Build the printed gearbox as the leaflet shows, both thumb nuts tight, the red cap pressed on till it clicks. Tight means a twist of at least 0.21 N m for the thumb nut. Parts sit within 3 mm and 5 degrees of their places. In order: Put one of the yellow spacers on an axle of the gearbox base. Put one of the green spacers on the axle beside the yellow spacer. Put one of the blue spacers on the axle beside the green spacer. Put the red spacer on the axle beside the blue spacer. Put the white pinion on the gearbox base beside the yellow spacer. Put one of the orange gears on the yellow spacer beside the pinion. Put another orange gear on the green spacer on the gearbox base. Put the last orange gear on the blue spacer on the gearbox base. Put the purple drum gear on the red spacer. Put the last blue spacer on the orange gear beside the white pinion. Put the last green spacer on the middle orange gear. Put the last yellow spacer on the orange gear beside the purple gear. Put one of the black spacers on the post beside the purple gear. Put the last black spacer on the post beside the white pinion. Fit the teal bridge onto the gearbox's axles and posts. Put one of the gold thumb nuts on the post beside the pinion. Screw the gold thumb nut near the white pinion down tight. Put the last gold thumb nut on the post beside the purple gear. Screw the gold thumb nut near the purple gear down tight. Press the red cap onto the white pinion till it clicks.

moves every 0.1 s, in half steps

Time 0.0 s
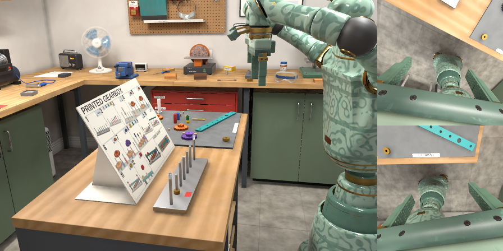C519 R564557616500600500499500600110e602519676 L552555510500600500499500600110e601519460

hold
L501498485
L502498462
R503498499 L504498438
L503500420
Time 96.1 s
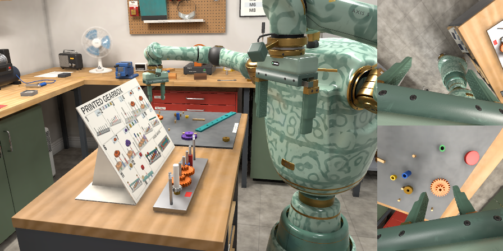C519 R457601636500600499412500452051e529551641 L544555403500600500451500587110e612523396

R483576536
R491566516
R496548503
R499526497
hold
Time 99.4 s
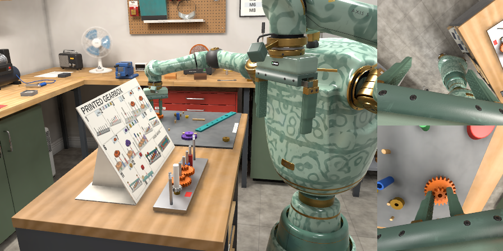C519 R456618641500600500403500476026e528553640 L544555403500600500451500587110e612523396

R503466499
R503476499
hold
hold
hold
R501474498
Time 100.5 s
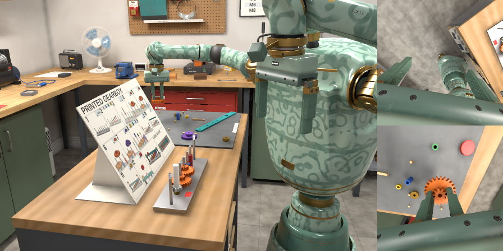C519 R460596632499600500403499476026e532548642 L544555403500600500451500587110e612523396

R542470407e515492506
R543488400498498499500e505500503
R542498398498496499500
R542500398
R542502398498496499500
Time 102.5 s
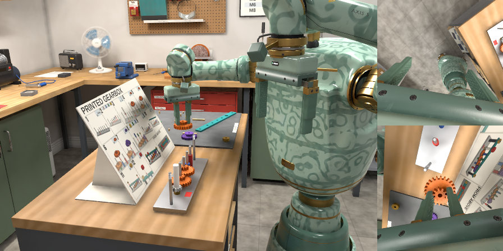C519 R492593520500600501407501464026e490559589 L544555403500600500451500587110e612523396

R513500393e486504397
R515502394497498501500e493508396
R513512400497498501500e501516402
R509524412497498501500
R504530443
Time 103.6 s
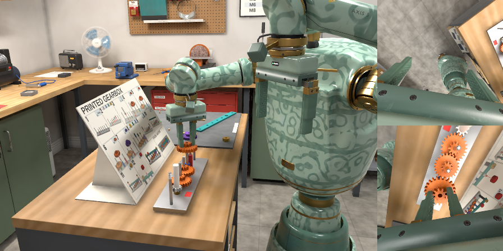C519 R496599490500600500408500461026e490565559 L544555403500600500451500587110e612523396

hold
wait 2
R501504503
R501510503500498500500
R499514502
R500516500
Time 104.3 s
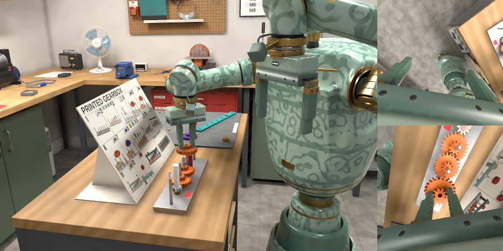C519 R496602490500600500408500460026e490566559 L544555403500600500451500587110e612523396

R502528501
R502534501
R502530501
R502522501e507524499
R502516501
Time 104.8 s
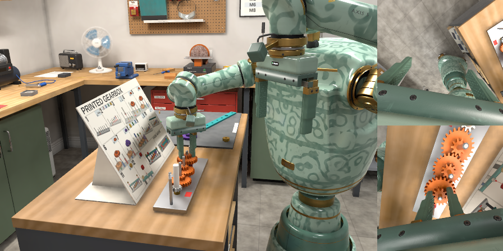C519 R496609490500600500408500460026e491573560 L544555403500600500451500587110e612523396

R502514501
hold
hold
hold
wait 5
R502498501500500500515
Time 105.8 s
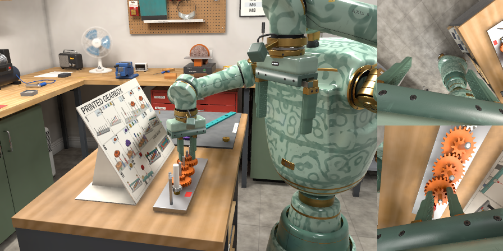C519 R496611490500600500408500460026e492574560 L544555403500600500451500587110e612523396

R502498501500500500511
hold
hold
R500486500
R500460500
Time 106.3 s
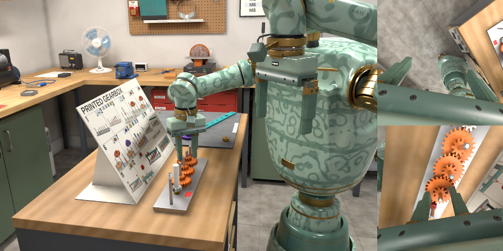C519 R496609490500600500408500460037e492573560 L544555403500600500451500587110e612523396

R500440516500504500500
R499432543500510500500
R500442571500514500520e488452564
R501464594501520498500e493468587
R502482608501522498500e501480603
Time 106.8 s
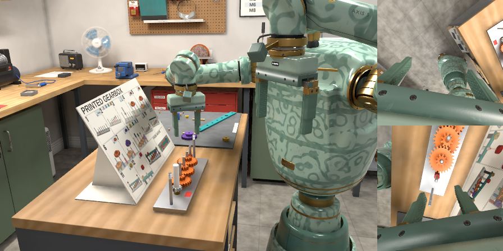C519 R496595506500600499404499472057e488561573 L544555403500600500452500587110e612523396

R504494614501524498500
R504500614501524498500
R502500613503524499500
R502500613503524499500
R503500611501524498500
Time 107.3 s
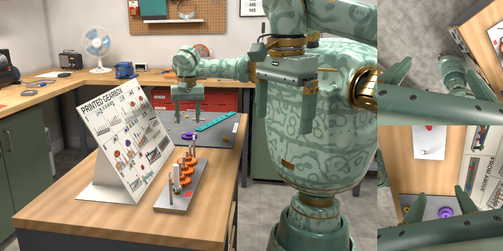C519 R496595536500600499400500494057e495558604 L544555403500600500451500587110e612523396

R502500613501524498500
R502500613503522499500
R502510613503522499500
R502528608501522498500
R502550592501520498500
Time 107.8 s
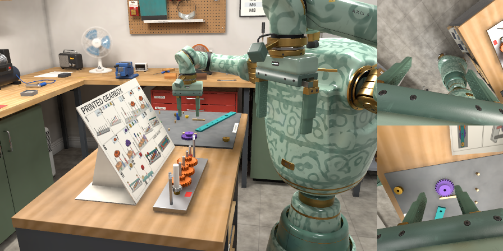C519 R496599566500600499401501515057e516555632 L544555403500600500451500587110e612523396

R500574566502514501500
R500578538502508501500
R500562516
R501538503
hold
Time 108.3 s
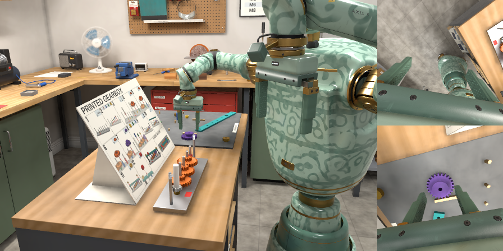C519 R496615573500600500402500520057e525554639 L544555403500600500451500587110e612523396

R502502501
hold
hold
R500510500
R500520500
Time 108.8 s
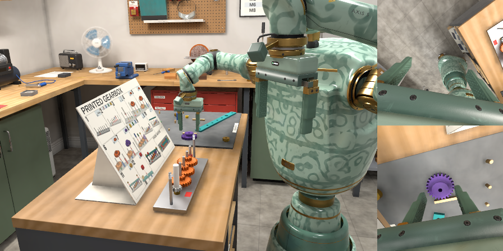C519 R496617573500600500402500520057e526554639 L544555403500600500451500587110e612523396

R500522500
R500518500
R500512500
R500506500
hold
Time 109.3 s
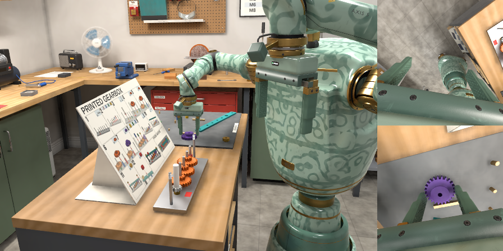C519 R496620573500600500402500520057e525555638 L544555403500600500451500587110e612523396

hold
R502500501499500502460
R502500501499500502460
R500500500500500500460
R500500500500500500490
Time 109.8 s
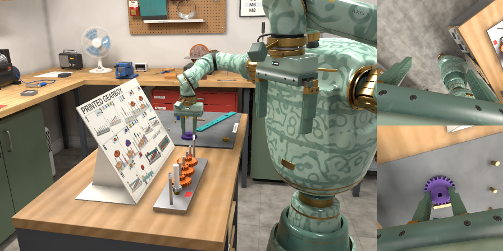C519 R496621573500600500402500520034e525555639 L544555403500600500451500587110e612523396

R500498500500500500490
R502492501500500500490
R502482501
R501472503
R501466503
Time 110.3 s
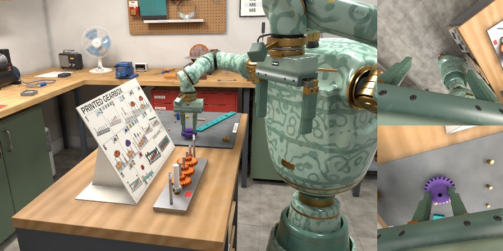C519 R496616573499600500402500520034e526554639 L544555403500600500451500587110e612523396

R502478501
R502492501
R500498500
hold
hold
hold
R500500500
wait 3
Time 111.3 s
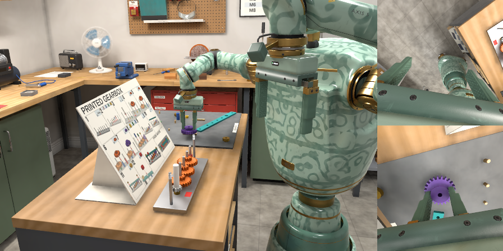C519 R496614573500600500402500520034e526554639 L544555403500600500451500587110e612523396

R502474496
R501448489500502500500
R501428473500506500500
R502420455501510498500
R501430432501514498500
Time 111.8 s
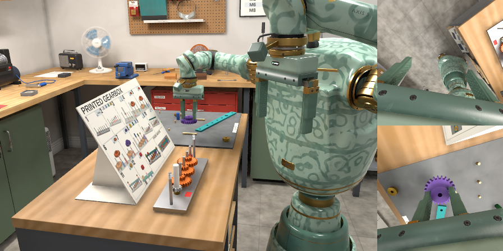C519 R496600568499600500403500524034e521555636 L544555403500600500451500587110e612523396

R501450411501520498500
R501470398500524500500
R503482394500524500500e421494402
R503490394500524500500e433490402
R503494394499524502500
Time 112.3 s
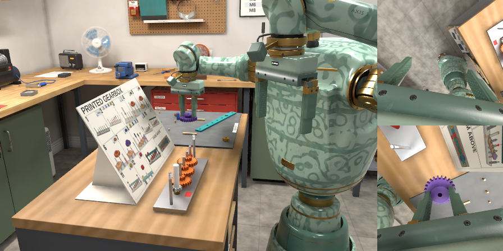C519 R496592544500600501409500542034e498556611 L544555403500600500451500587110e612523396

R504500393497524501500
R504500393497524501500
R504500393497524501500
R503500394497524501500
R503510403498522499500e487504406
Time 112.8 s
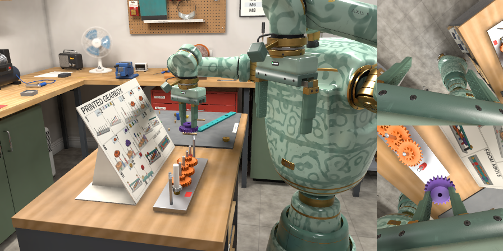C519 R497592512500600501422499563034e489552582 L544555403500600500451500587110e612523396

R503522415498520499500e494518419
R503532449497512501500
R502532480
R501520498
R500508500
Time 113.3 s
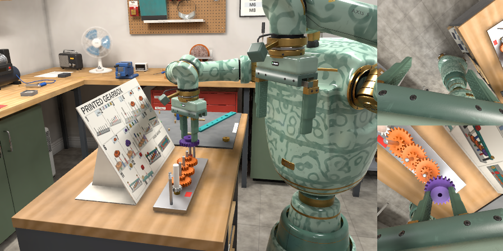C519 R497599500500600500429500570034e488557571 L544555403500600500452500587110e612523396

hold
hold
R504504502
R504508502
R503510499
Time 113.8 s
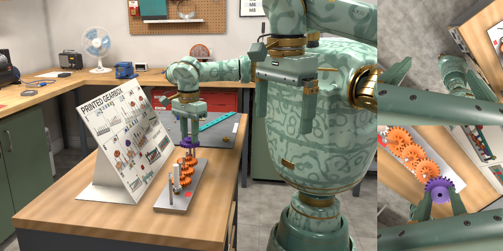C519 R498600500500600500429500570034e488558571 L544555403500600500451500587110e612523396

R503512499
R500518500
R500524500
R500522500
R500520500
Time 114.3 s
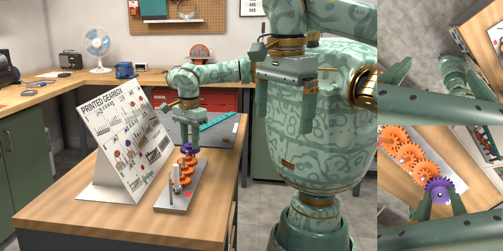C519 R498605500500600500429500570034e489562571 L544555403500600500451500587110e612523396

R500516500501500503500
R500514500
hold
hold
R501502498500500500514
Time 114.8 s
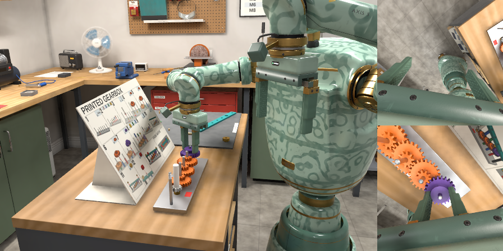C519 R498608500499600501429499570034e489563571 L544555403500600500451500587110e612523396

R501502498500500500511
R502500501
hold
R502494501
R500472500500500500507
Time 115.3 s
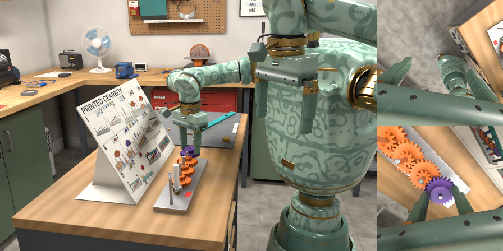C519 R498608500499600501429499570046e489563571 L544555403500600500451500587110e612523396

R501450507
R496446541500496500500e498470538
R490454577500490500492
R487468600499488497500
R488482610501488498500
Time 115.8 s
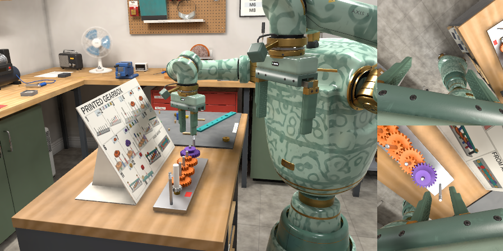C519 R496597511499600500425499567037e489556585 L544555403500600500452500587110e612523396

R490494611503486499500
R488498610503486499500
R488498614501486498500e549510611
R488498619500486500500e561508606
R489500617502486501500
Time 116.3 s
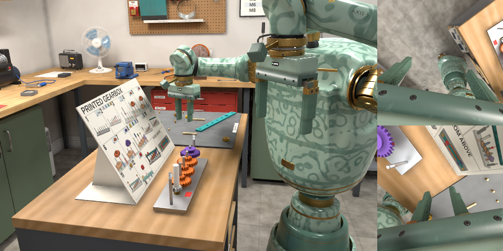C519 R492595544499600499417500556037e501557615 L544555403500600500451500587110e612523396

R490500615503486499500
R488502614503488499500
R485500615503488499500
R488498614501486498500
R489498612500486500500
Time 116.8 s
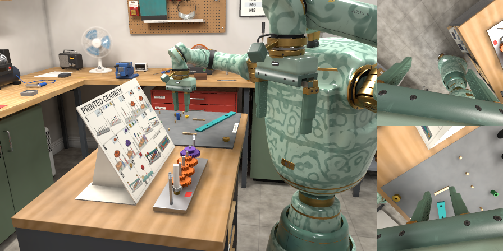C519 R489595575500600499411501545037e523553637 L544555403500600500451500587110e612523396

R490500611502486501500
R490502611502488501500e578488536
R491502609502488501500
R492500607500486500500
R491500609503486499500
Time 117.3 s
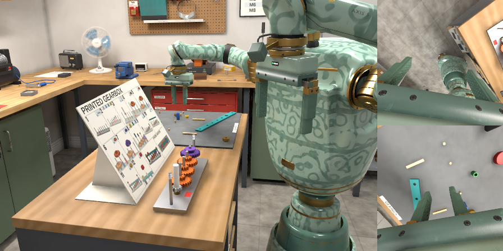C519 R486595604500600499406500533037e544549647 L544555403500600500451500587110e612523396

R489502612503486499500e540508510
R488510610502486501500
R488524601502488501500
R490548581502490501500
R492568557e508522502
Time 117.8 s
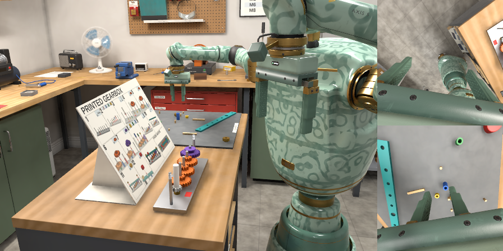C519 R483601632500600499402501522037e553552649 L544555403500600500451500587110e612523396

R494566531502496501500e502524501
R496552511
R499528502
hold
hold
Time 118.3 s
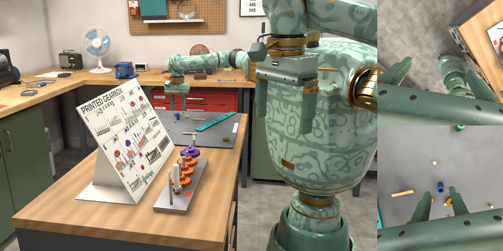C519 R482613636500600500402500520037e553555649 L544555403500600500451500587110e612523396

hold
R499514502
R497528501
R498530499
R503526499
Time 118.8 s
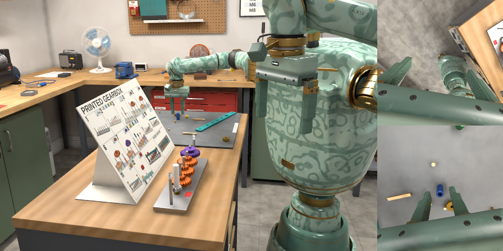C519 R482617636500600500402500520037e552556649 L544555403500600500451500587110e612523396

R502516501
R500508500
hold
hold
R502500501500500500463
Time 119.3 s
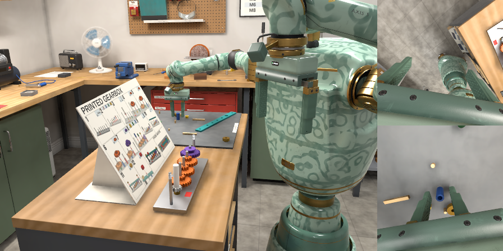C519 R482620636500600500402500520037e552556649 L544555403500600500451500587110e612523396

hold
hold
hold
R500498500
R500490500
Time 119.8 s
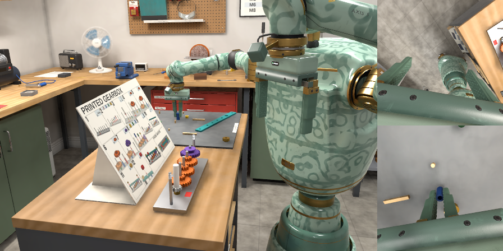C519 R482620636500600500402500520014e552556649 L544555403500600500451500587110e612523396

R500482500
R501472498
R501466498e500500500
R500476500
hold
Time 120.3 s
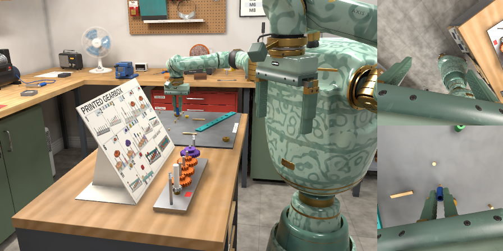C519 R482614636500600500402500520014e553555649 L544555403500600500451500587110e612523396

R500498500
hold
R501496498
R501476498
R504450493
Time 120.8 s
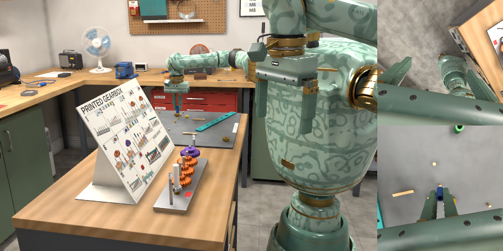C519 R482611636500600500402500520014e553555649 L544555403500600500451500587110e612523396

R506428476500498500500
R506416455500496500500e492480498
R504428429501492498500e480484496
R501450410499490497500e465488492
R503472399498490499500e458490489
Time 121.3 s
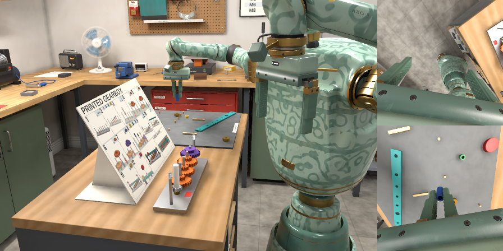C519 R483592619500600500401500514014e549550648 L544555403500600500451500587110e612523396

R506488394498490499500e455494487
R507498392500490500500e447502485
R506500394498490499500e442508482
R507498395498488499500
R509498391498488499500
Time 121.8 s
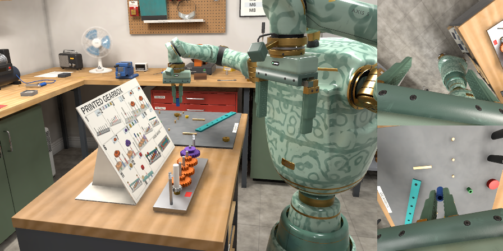C519 R484592593500600500400500506014e534551643 L544555403500600500451500587110e612523396

R508500390500490500500
R505500391500490500500
R506502394498490499500
R507502395497490501500
R507500395497488501500
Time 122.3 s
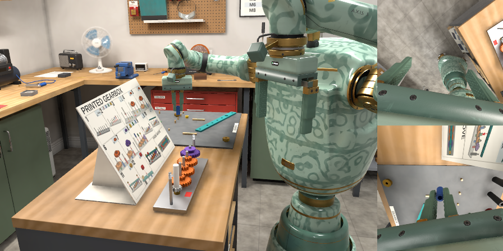C519 R486592560500600500400500495014e512556628 L544555403500600500452500587110e612523396

R507498395500488500500
R507498392500490500500
R505498391497490501500
R506500394497490501500
R508500397499490502500
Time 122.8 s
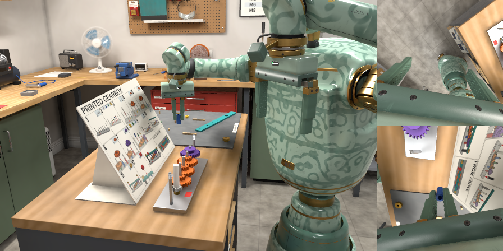C519 R488592531500600501401500485014e495557603 L544555403500600500451500587110e612523396

R508498397499490502500
R507498395498488499500
R507496392498488499500
R505496391497490501500
R503496394497490501500
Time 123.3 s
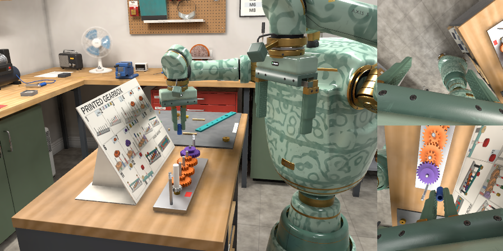C519 R490591502500600501403501475014e488556574 L544555403500600500451500587110e612523396

R504496397497490501500e505508398
R503498394496490503500e514512396
R504504393497490501500e521510395
R505512400499490502500e529514402
R505522412499490502500
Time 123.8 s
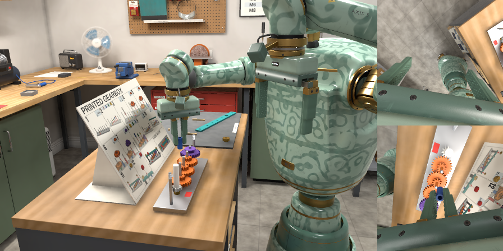C519 R491592476501600501406501466014e493557545 L544555403500600500451500587110e612523396

R501528444
R499532477496498503500
R496520495
hold
hold
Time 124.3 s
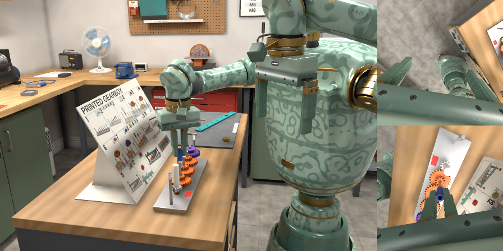C519 R491598468499600500407499464014e496562538 L544555403500600500452500587110e612523396

hold
R501506503501500498500
R501510503
R501512503
R499512502
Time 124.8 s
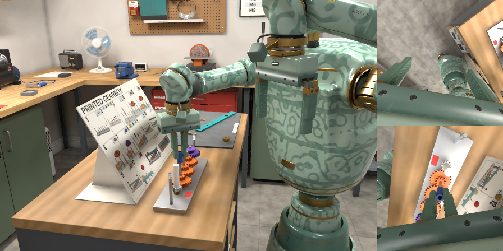C519 R491600468500600500407500464014e496563538 L544555403500600500451500587110e612523396

R499520502
R500528500
R502536501
R502536501
R501528503
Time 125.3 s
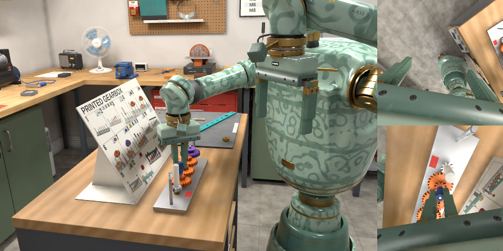C519 R491609468500600500407500464014e497569539 L544555403500600500451500587110e612523396

R499516502
R500508500
hold
hold
R501500503500500500514
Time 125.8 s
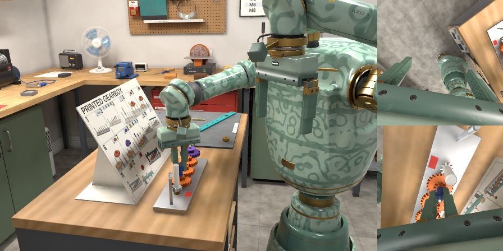C519 R491610468500600500407500464019e497571539 L544555403500600500451500587110e612523396

R501500503500500500510
R502494501
R500472500
R501450507
R502440533500502500500e480464528
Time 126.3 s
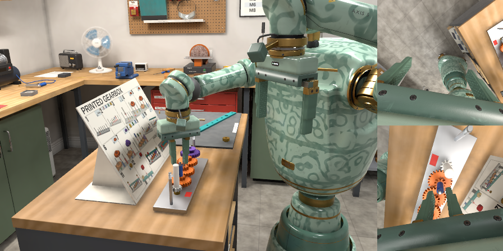C519 R491603470500600500407500464024e496567539 L544555403500600500452500587110e612523396

R508440561500506500513e472464555
R510458585500508500500
R514476599501510498500
R515490606501512498500
R515496611501512498500
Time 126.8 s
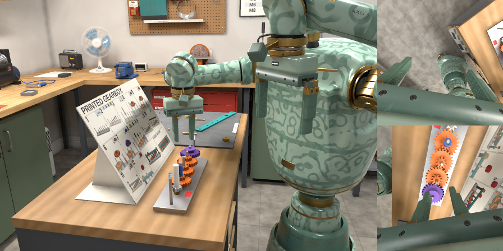C519 R494595494499600499404499473037e489560562 L544555403500600500451500587110e612523396

R513500614502510496500e495498609
R510502615502510496500e504502609
R508502611503512499500e512498611
R506500610503512499500e521496607
R502500608501510498500
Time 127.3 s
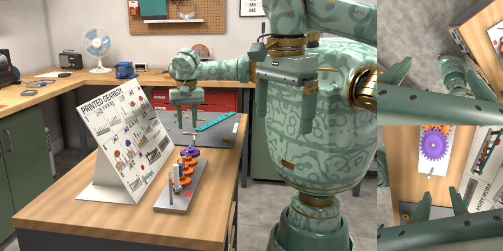C519 R496596524500600499402500482037e491559592 L544555403500600500451500587110e612523396

R498500608501512498500
R493502608503512499500
R489502608503512499500
R482500609501512498500
R476498610501510498500
